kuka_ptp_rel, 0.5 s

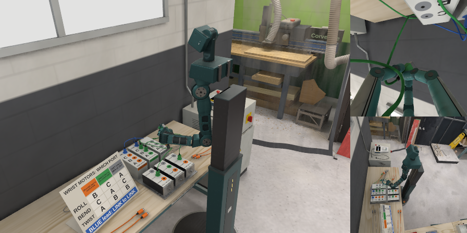R joints -39 -13 112 -65 -107 17, 421 -17 247, 88 -45 -16, 46 73 50, 12, tips 0 -19 153, -4 -3 141, -17 10 153. Torso joints 839. Base. Camera -713 1184 1252, 56 -67 -48, -78 -63 -2

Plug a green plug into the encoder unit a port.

PTP_REL {A1 -3.05, A2 -0.02, A3 -1.79, A4 -3.84, A5 -0.71, A6 -3.46}
GRIP(0.0)
SET_thumb({thumb_x 0.0, thumb_y 1.1, thumb_z -1.0})
SET_middle({middle_x 1.0, middle_y -1.0, middle_z -1.5})
